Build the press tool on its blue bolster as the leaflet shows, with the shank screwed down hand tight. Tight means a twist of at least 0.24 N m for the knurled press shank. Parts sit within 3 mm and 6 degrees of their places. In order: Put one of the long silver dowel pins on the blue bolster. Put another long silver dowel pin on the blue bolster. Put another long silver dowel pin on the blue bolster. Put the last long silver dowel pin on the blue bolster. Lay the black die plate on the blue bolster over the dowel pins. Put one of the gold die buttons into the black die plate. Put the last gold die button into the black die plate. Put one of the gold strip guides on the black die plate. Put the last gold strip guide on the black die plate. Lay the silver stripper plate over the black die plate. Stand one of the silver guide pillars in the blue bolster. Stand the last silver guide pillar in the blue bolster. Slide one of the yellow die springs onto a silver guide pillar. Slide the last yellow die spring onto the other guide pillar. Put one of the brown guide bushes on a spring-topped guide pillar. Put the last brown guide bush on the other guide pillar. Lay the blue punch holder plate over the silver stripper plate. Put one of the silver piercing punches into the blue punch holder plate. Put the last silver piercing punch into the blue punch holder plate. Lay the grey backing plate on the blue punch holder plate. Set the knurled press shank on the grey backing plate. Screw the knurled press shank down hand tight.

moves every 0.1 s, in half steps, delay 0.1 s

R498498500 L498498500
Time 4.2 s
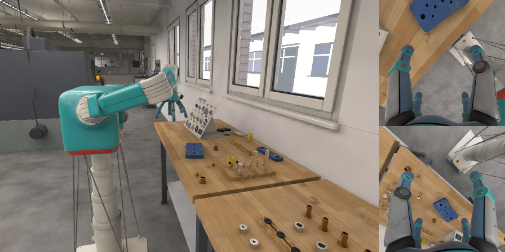C515 R477558514500600501477499597126t500427623i572500623m500572623r428500623e470518443 L469572600499600500523500403126t500573623i573500623m500427623r427500623e427532658

B501500503
B502500512
B504500526
L496496501 B506501540
R498496502 B507502550
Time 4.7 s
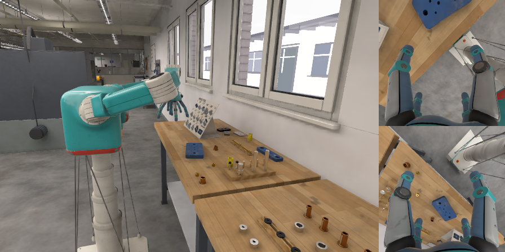C515 R480558521500600501471499596126t500427623i572500623m500572623r428500623e478518449 L466572606499600500529500404126t500573623i573500623m500427623r427500623e420532661

R501498504 B508504557
L500498502 B510505563
B512508565
B512510565
B512512562
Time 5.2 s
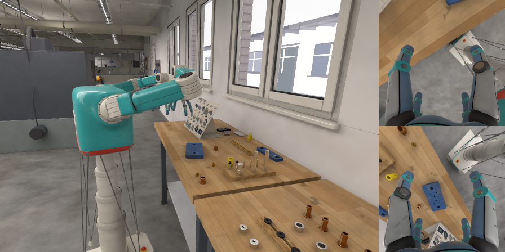C515 R487559550500600501446499584126t500427623i572500623m500572623r428500623e504518480 L450572628499600500554500416126t500573623i573500623m500427623r427500623e392532668

B512515559
B512518554
B512520546
B512522538
B511524529
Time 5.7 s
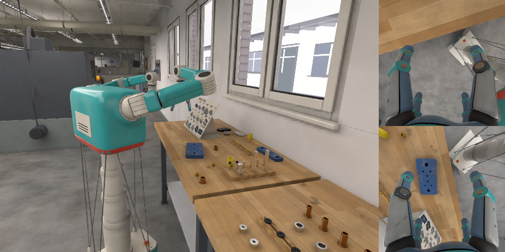C515 R486558580500600501425499566126t500427623i572500623m500572623r428500623e521518515 L429572644500600500575500434126t500573623i573500623m500427623r427500623e364532667

B510526516
L500498498 B508527506
R499496496 B505528493
hold
hold
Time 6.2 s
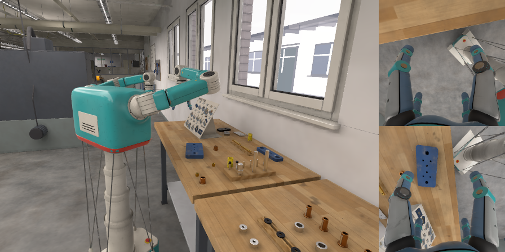C515 R487558584500600501423499564126t500427623i572500623m500572623r428500623e524517522 L428572647499600499577500436126t500573623i573500623m500427623r427500623e360532667

L498496498
hold
hold
hold
hold
